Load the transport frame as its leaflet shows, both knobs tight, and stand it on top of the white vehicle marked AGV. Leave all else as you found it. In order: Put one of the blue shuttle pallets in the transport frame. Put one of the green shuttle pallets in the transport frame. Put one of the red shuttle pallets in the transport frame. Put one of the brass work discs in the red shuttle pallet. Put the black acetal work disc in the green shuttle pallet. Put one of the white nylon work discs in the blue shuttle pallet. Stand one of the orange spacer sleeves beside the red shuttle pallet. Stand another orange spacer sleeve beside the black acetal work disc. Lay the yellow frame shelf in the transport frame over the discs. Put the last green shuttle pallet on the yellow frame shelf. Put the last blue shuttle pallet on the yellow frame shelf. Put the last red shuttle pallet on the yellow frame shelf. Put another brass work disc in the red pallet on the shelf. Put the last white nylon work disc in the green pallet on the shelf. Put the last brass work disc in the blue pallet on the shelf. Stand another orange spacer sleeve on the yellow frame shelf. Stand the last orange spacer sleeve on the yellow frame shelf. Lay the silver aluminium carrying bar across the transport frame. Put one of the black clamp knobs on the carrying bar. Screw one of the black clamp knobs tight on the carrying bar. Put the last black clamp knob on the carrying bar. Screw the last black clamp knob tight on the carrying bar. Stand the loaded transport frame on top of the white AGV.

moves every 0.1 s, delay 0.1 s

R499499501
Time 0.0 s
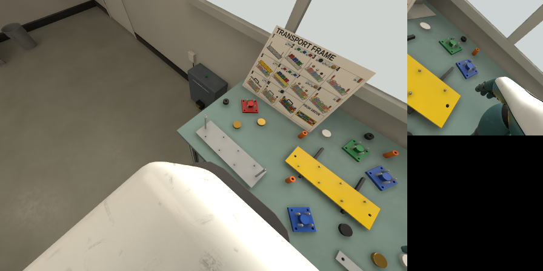C563 R653634237500600500569500573096t515488623i521606624m504606625r487607622l472604602e592577152 E543563

R499496501e500497500
R499488501e499492500
R500478501e498485500
R499473501e499478500
R499473500e500473499
R498477500e499478499
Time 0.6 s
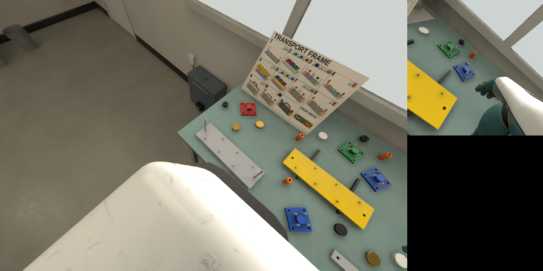C563 R653633238500600500568500573096t515488623i521606624m504606625r487607622l472604602e593576153 E543563

R499482501e495491502
R499490501e495500503
hold
hold
hold
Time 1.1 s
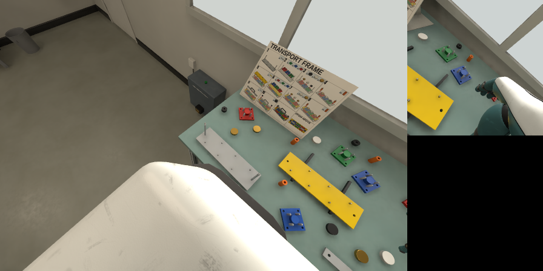C563 R654635238500600500569500573096t515488623i521606624m504606625r487607622l472604602e591581154 E543563

hold
hold
E494498
E475493
E444485
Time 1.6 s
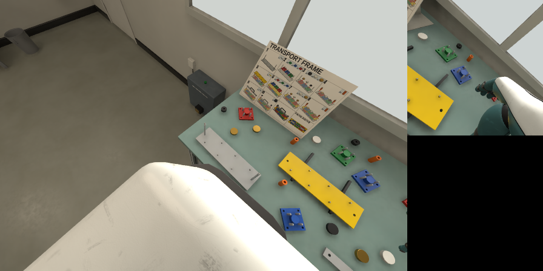C562 R654635242500600500567500575096t515488623i521606624m504606625r487607622l472604602e594581156 E542562

E410476
E379467
E359462
E350459
E354460
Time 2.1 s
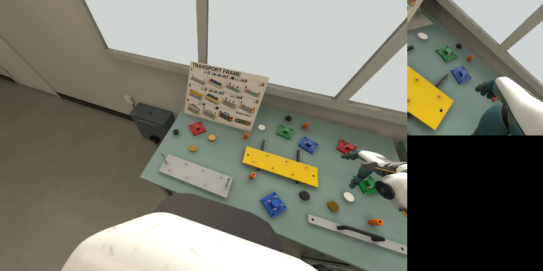C553 R622638324500600500513500599096t515488623i521606624m504606625r487607622l472604602e621584219 E508553

E372465
E400473
E437483
hold
hold
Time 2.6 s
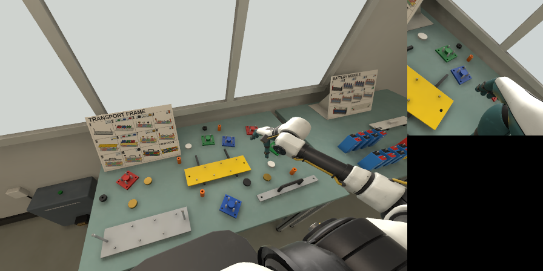C545 R562640369500600500464500593096t515488623i521606624m504606625r487607622l472604602e612587276 E479545

hold
hold
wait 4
Ri501500500m501500500r500484501l500495502
Ri502500500r500456492l502471507
Rm502500500r502438465l506442491
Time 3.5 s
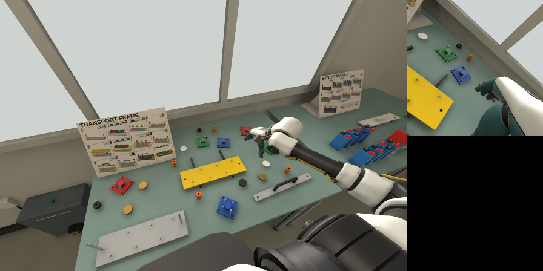C545 R560640369500600500462500593096t515488623i522605624m505606625r487587622l472595606e611587278 E478545

Ri502500500r503452448l507441463
Rr502478457l505467455
Rl501493466
Rr500500495l500500489
R499499500t500503501i500496501m500496500r500501496l500500495
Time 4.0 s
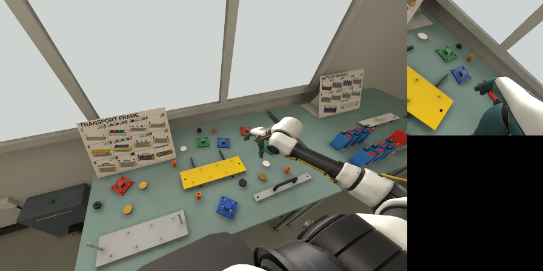C545 R560640369500600500462500593096t515488623i524605624m506606625r490539569l478539562e611587278 E478545

R496503506500502500500t500512501i500485501m500488500
R491507514500504500500m500488500
R485513521500506500500t500513500i500489500m500488500
R481516527500508499500t500511500i500489500m500488500
R478519530500509499500t500513500i500489500m500488500
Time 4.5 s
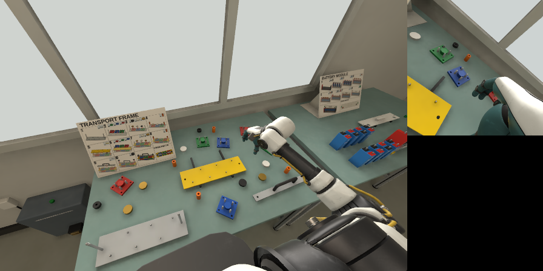C545 R556645377499600500470500595070t515504624i524587626m506590625r490540566l478539560e592611281 E478545

R475522536500511499500t500513500i500489500m500488500
R473526542501513499500t500504500i500500499m500499500
R470529546501514499500t501512499i499495499m500495499r500500498l501501498
R470529546501514499500t500503500i500498500m500496500r501500500l501500500
R473525542501513499500t500502500i500498500m500498500r501500500
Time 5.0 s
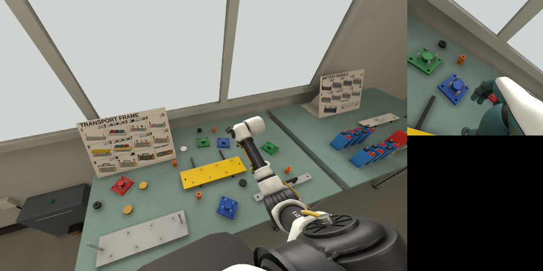C545 R542659398499600499491501600044t516519624i523577625m506578625r490540565l479539559e554621296 E478545

R477522537501512499500t500512498i500492500m500492499r500500499l500500499
R481519532501510499500t500499500i500499500m500499500r499500500l500500501
R484516527501509499500
R488511519502507499500i500504500r500500501l500500501
R494505509
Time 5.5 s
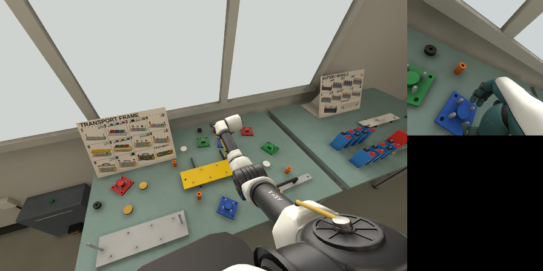C545 R532669414500600499507501600042t515519624i524575625m506576625r490540566l479539560e535610310 E478545

R500501501501501500500
hold
hold
R500498499
hold
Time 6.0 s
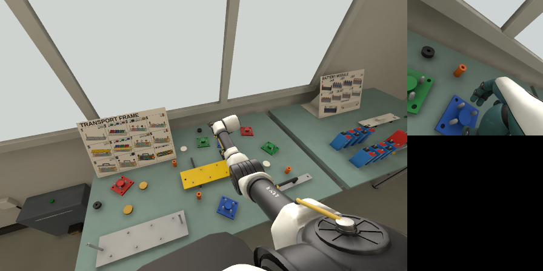C545 R532670415500600500508500600044t515518624i523576625m506576625r490540566l479539560e534609311 E478545

R499502499
R500513499
R500521498
R500520498
R500514498
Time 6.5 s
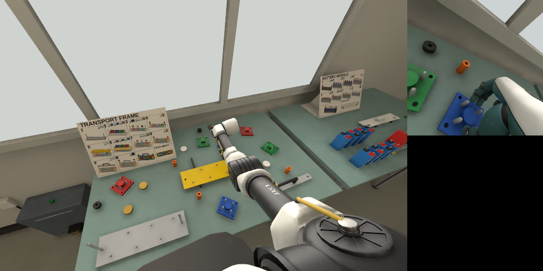C545 R532677415500600499508501600044t515518624i523576625m506576625r490540566l479539560e533606314 E478545

hold
hold
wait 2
R499498498
R499497497
R499496497
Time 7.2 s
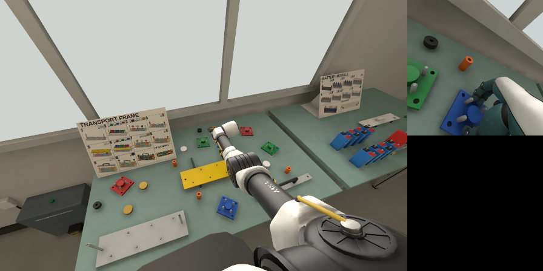C545 R532679415500600500508500600044t515517624i523576625m506576625r490540566l479539560e532605314 E478545

hold
hold
hold
Rt500511500i500490500m500490500
Rt500512500i500489500m500488500
Ri500489500m500489500
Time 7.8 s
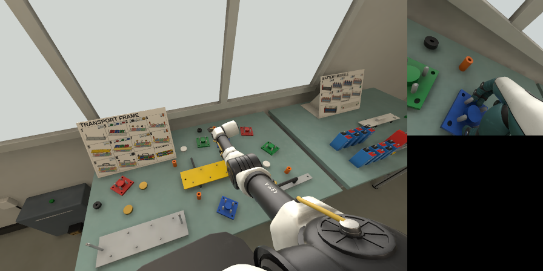C545 R532678415500600500508500600034t515522624i524572625m506572625r490540566l479539560e532605314 E478545

Rt500506499i500499500m500498499r500500499
Rt501518495i499494498m500495497r500500497l500500498
Rt503529489i499489496m499490494l501500497
R499493498t503526490i499489496r500500497
R499483497501501500500t503528490i499485496m499485495r500500497l501501497
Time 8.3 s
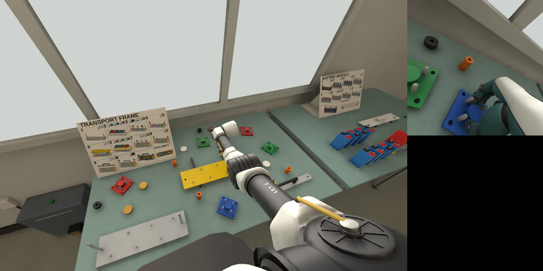C545 R532678415500600500508500600023t515530623i523567625m506568624r490540563l479539557e532606313 E478545

R498478491501504500500t503527489i498484495m500484494r500500497
R496479479500510500500r500500497l500500498
R494484469500515500500t502526490i498487496m499486495r500500497l500500498
R492486460500520500500t502523492i499488497m499487496l500500498
R489486451500525500500t502522493i499489497m499488496r500501498l500501498
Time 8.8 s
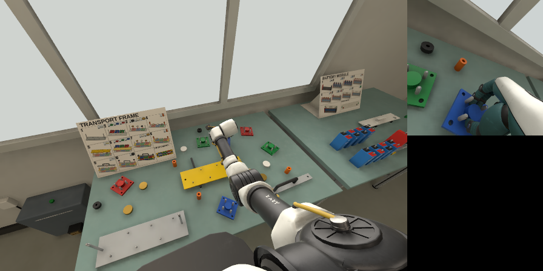C545 R531670406500600501523499597022t515530624i523567625m506567625r490540559l479540554e534620299 E478545

R489487446499528500500t502520493m500489496r500501498l500501498
R489487445499529500500t502518494i499491497m500490496
R490488451500526500500t501517495i499492498r499501499l500501499
R491490460500521499500t501516495m499491497l500501499
R494493474499513499500t501517495r499501499
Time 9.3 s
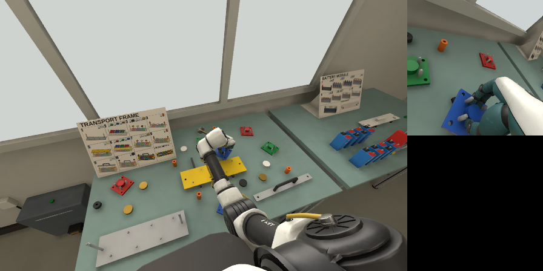C545 R526664381500600501564499577023t515529624i523566625m507567625r490541557l478541551e527629282 E478545

R497496488499506500500r500502499
hold
Rt502518494m500491496
hold
hold
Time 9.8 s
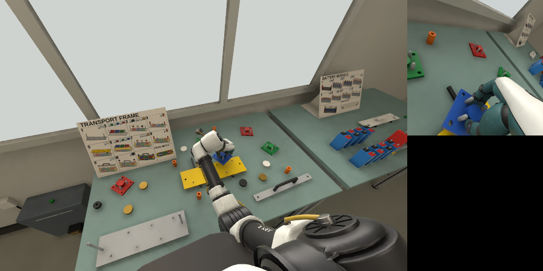C545 R525664376500600500570500571023t515529624i523566625m506567625r490543556l478542551e526629281 E478545

Rt502520494i499491497m499490496
R498498499t502521493i499490497m499489496
hold
hold
Ri499490497
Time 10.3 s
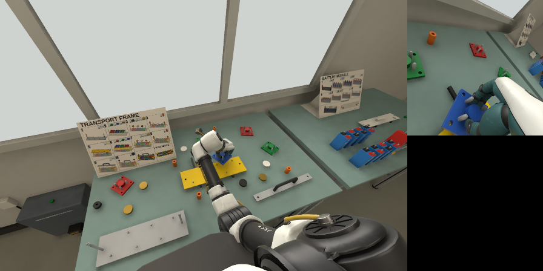C545 R525664376500600500570500571023t515529624i523566625m506567625r490543556l478542551e526629281 E478545

B499500502
B497498508
B494496515
B491495524
B488493531
B484491540
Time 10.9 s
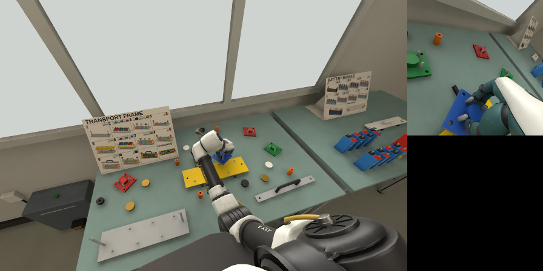C545 R525664376500600500570500571023t515529624i523566625m506567625r490543556l478542551e526629280 E478545

B481489546
B479488553
B478486559
B475485565
B473483571
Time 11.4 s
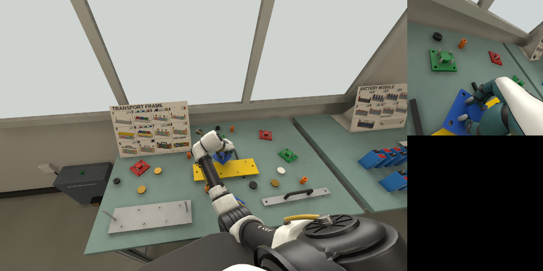C545 R525664377500600500570500571023t515529624i523566625m506567625r490543556l478542551e526629281 E478545

B471482575
B470481579
B469480581
B468479585
B467479587
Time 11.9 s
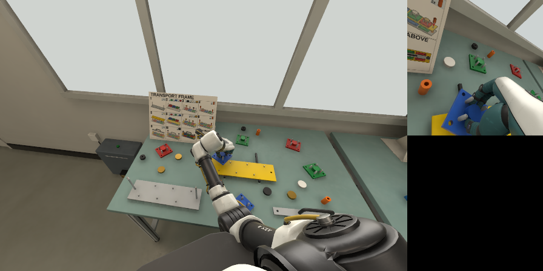C545 R525664377500600500570500571023t515529624i523566625m506567625r490543556l478542551e526629281 E478545

B467479588
R499498499 B467478587
B467478587
B467479585
B468480584
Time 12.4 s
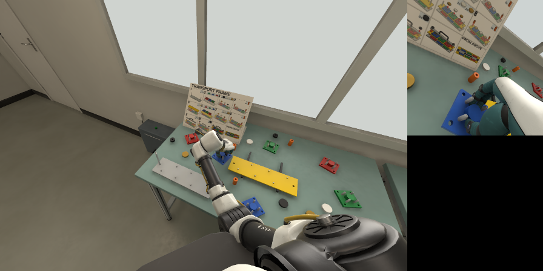C545 R525664377500600500570500571023t515529624i523566625m506567625r490543556l478542551e526629281 E478545

B470481580
B471482576
B472482573
B474484568
B476485562
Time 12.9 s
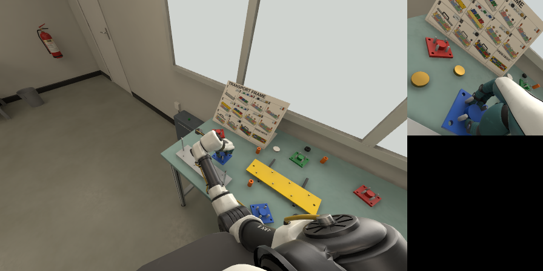C545 R525664377500600500570500571023t515529624i523566625m506567625r490543556l478542551e526629281 E478545

B479487555
B481488549
B484491542
B486492535
B489494528
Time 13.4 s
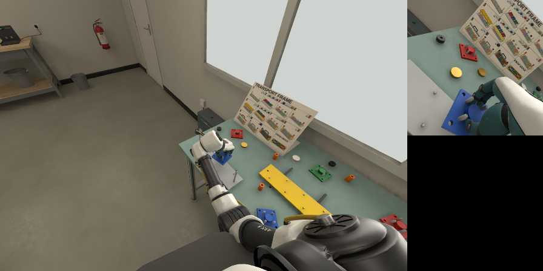C545 R525664377500600500570500571023t515529624i523566625m506567625r490543556l478542551e525629281 E478545

B492496520
B496498511
hold
hold
hold
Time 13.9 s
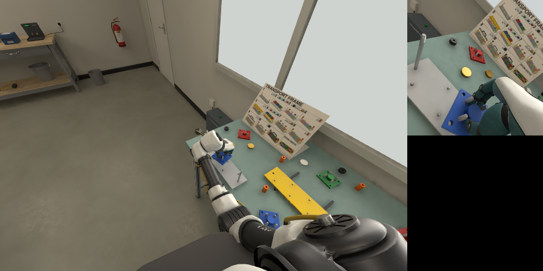C545 R525664377500600500570500571023t515529624i523566625m506567625r490543556l478542551e525629281 E478545

hold
hold
R500500500500504500500
R500504503500509500500
R500507506500514500500
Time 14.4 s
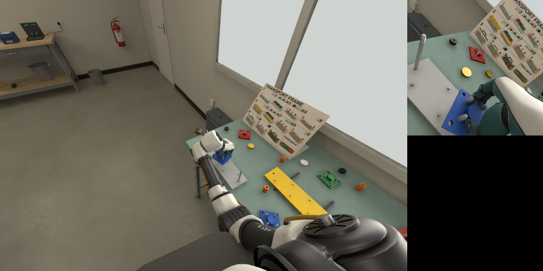C545 R525664377500600500573500568023t515529624i523566625m506567625r490543556l478542551e525628283 E478545

R501509506500517500500
R501508505500516500500
R501506504500512500500
hold
R500499499501502499500
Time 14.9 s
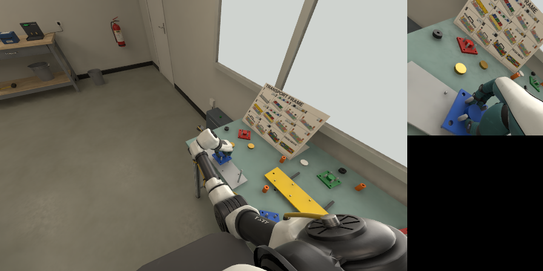C545 R526669380500600500587500549023t515529624i523566625m506567625r490543556l478542551e523625289 E478545

hold
R499498499500500500500
hold
hold
R497504498
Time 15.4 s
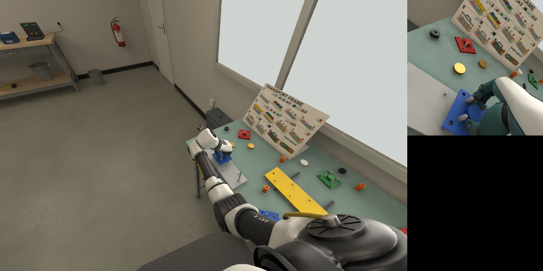C545 R526669380500600500588500548023t515529624i523566625m506567625r490543556l478542551e522624289 E478545

R496510496
R496512496
R498509498
R500507499
R500506499
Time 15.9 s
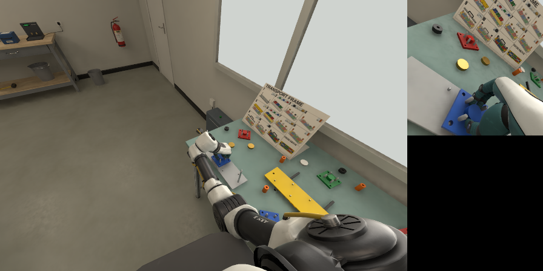C545 R525675379500600500588500548023t515529624i523566625m506567625r490543556l478542551e522625289 E478545

R500503499
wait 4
R500499499
hold
hold
Rt501511497i500495499m500494498
Rt500499500i500500501m500499500
Rt500498500i500502500m500502500
Rt500496500i500504500m500504500
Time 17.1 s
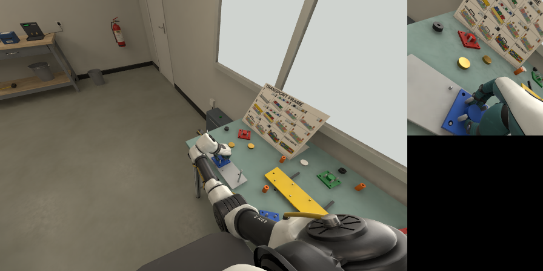C545 R525676380500600500588500548026t515527624i523567625m506567625r490543556l478542551e522625289 E478545

Rt500491500i500510500m500510500r500499502l500499501
Rt500490500i500512500m500511500r500496503l501497503
Rt500493500i500511500m500510500r500499505l500499504
Ri501503500m500502500r500499503l500499503
R499495499i501499500m500498500r500501505l500501504
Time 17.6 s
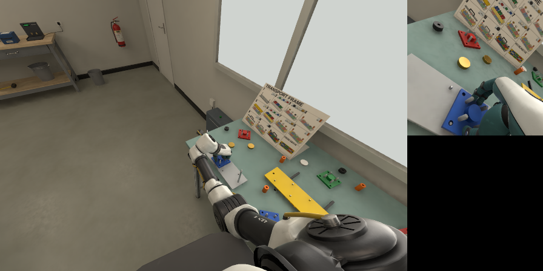C545 R525676380500600500588500548048t515517624i523580625m506580625r490541560l478540555e522625289 E478545

R499489499i500496500r500499506l501499505
R505483498t500505500i500499500m500499500r500499504
R516480496500500499500t500500501r500499503
R532484493499501499500t500504500i500498500m500498500r499500500
R545491491t500498500i500499500m500499500r500500501
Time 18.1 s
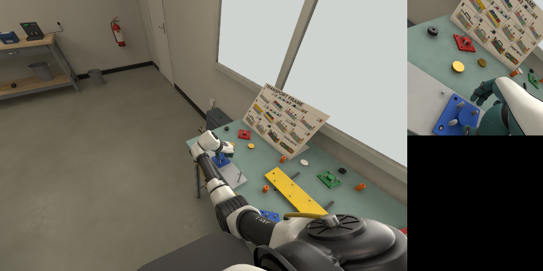C545 R531670379501600500588499548045t516518625i524577625m506577625r490540566l479539559e527626287 E478545

R553497489499501499500
R554498489499501499500
R547498490
R538497492499501499500
R524497495
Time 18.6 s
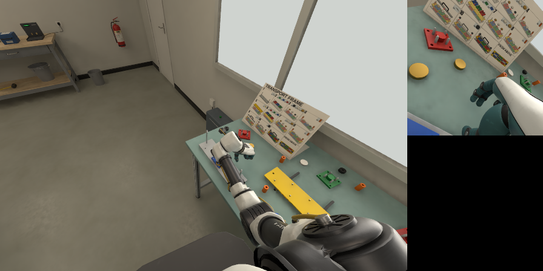C545 R556669374501600498588500547044t515517624i524576625m506576625r490540566l479539559e545629283 E478545

R511498498
hold
hold
R499498499
hold
B500501494
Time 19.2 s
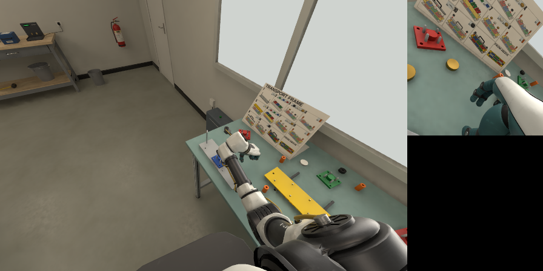C545 R559669374502600498589499546044t515517624i524576625m506576625r490540566l479539559e548629283 E478545

B499502488
B499502488
hold
hold
hold
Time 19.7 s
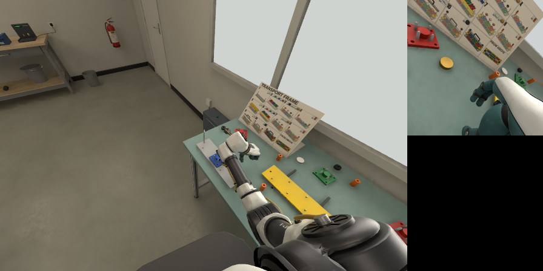C545 R559669374502600498589499546044t515517624i524576625m506576625r490540566l479539559e548629284 E478545

hold
hold
hold
R511493497
R524489495
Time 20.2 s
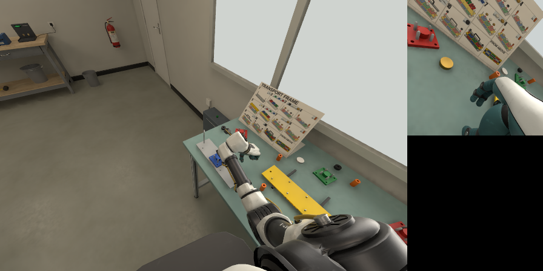C545 R559669374502600498589499546044t515517624i524576625m506576625r490540566l479539559e549629283 E478545

R542487492499501500500
R553488490498501499500
R560490488498502499500
R563494487
R563496488499501499500
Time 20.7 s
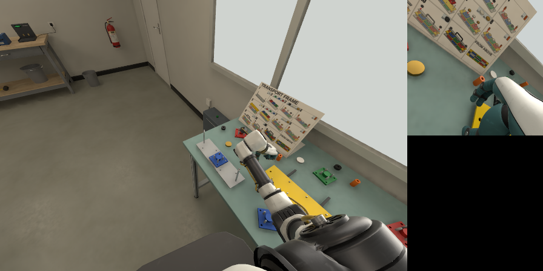C545 R583664369503600496590500545044t515517624i524576625m506576625r490540566l479539559e575623279 E478545

R564497488498501499500
R564498488498502499500
R564498488
R564498488499501499500
R563497488498501499500
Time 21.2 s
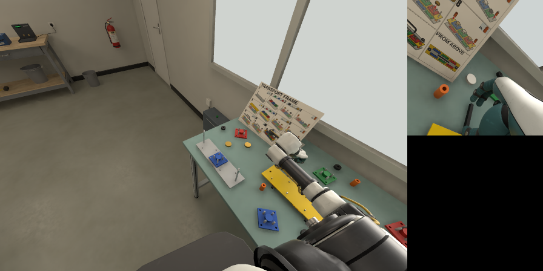C545 R616664364504600493590500543044t515517624i524576625m506576625r490540566l479539559e601604274 E478545

R563498488498502499500
R564499488
R561503489499501499500
R557507489499501499500
R545510491499501499500
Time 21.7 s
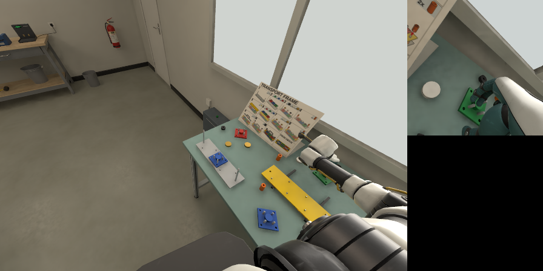C545 R649666358504599490591500541044t515517624i524576625m506576625r490540566l479539559e608593276 E478545

R532510493499501499500
R515506496
hold
hold
hold
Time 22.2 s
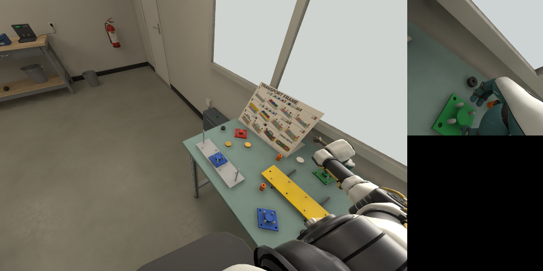C545 R661669356504599489592500540044t515517624i524576625m506576625r490540566l479539559e605597279 E478545

hold
hold
hold
R498497499
hold
hold
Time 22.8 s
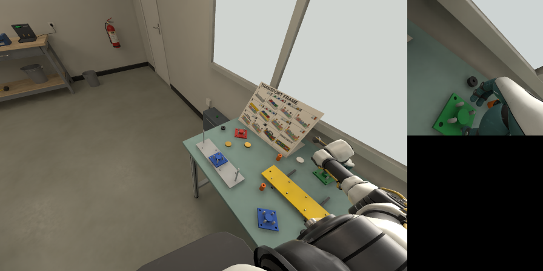C545 R661669356505599489592500540044t515517624i524576625m506576625r490540566l479539559e605597279 E478545

R498497499
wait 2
R498505499
R498513499
R498518499
R498516499
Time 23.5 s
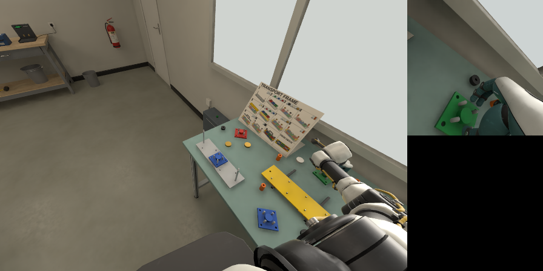C545 R661674356504599489592500540044t515517624i524576625m506576625r490540566l479539559e601601281 E478545

R498512499
R498508499
hold
hold
hold
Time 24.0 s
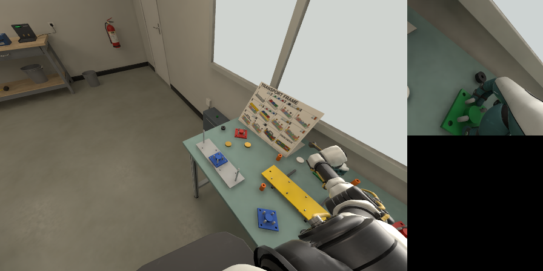C545 R661679356505599489592500540044t515517624i524576625m506576625r490540566l479539559e597604284 E478545

Rt500512500i500489500m500489500
hold
R498499498i500489500m500490500
Rt501507498i499497499m500499499r500500499
Rt502519494i499492497m499495497r500500497l500500498
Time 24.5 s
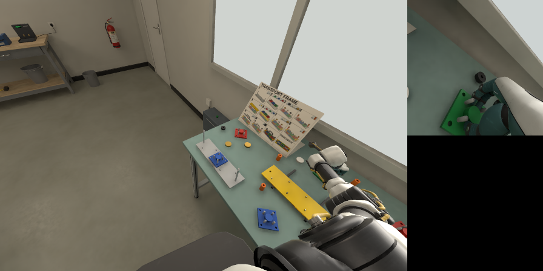C545 R661678356505599489592500540028t515525625i524569626m506566625r490540566l479539559e597604284 E478545

Rt503530489i498487496m499490495l501500497
R499493499m499487495r500500497
R499484499t502528489i499486496m499485494r500500497l501501497
R497469501t502524491i499487496m500486495r500500497
R493455505t501520493i499490497m500488496r500500497l500500498
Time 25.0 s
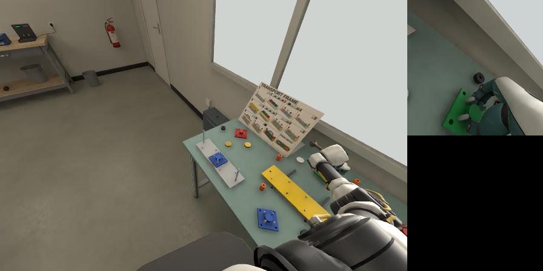C545 R661676356505599489592500540022t515529623i523567625m506567624r490540562l479539556e598603282 E478545

R488445509t501519494i499491498m500489497r500500497l500500498
R484441513500499500500t502521493i499490498m499488496l500500498
R475443518500498500500t502523492i499489497m499487495r500501497l500501498
R464452523l500501498
R457467526499498501500t502521493i499490497m499488495
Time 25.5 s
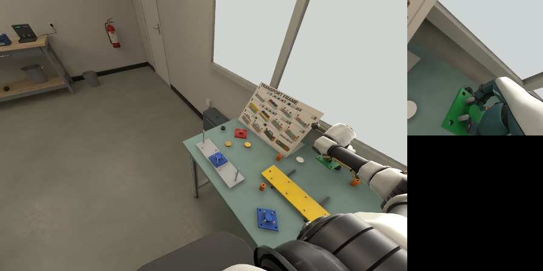C545 R650649364506599490591499541023t515529624i523566625m506566625r490540557l479540552e613580280 E478545

R455481526
R454492526500498500500t501519494i499492498m500489496r499501499l500501499
R451497528500498500500m500490496
R446498530500498500500r500502499
R442498527500498500500t501519494
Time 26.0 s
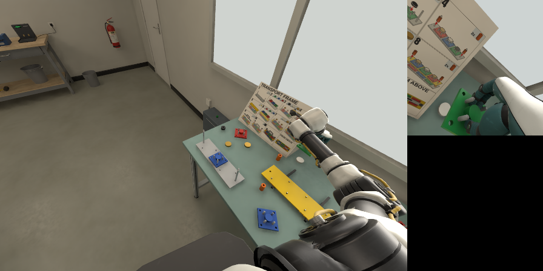C545 R626644379505599489590500544023t515528624i523566625m506566625r490542556l478542551e594601291 E478545

R440498521500498499500
R439498511500498500500
R438498501500498500500
R439498491500498500500
R439498485500498500500
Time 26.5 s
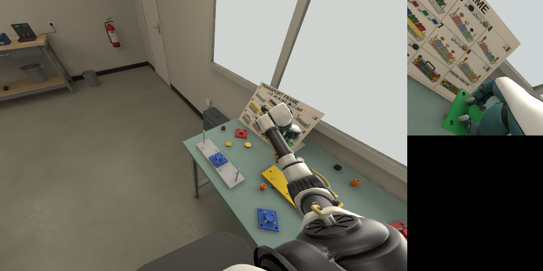C545 R596644383506599489588500547023t515528624i523566625m506566625r490543556l478542551e574613297 E478545

R440499483500498500500
R439499483
R439499483500499500500
R438499483500498501500
R439503482
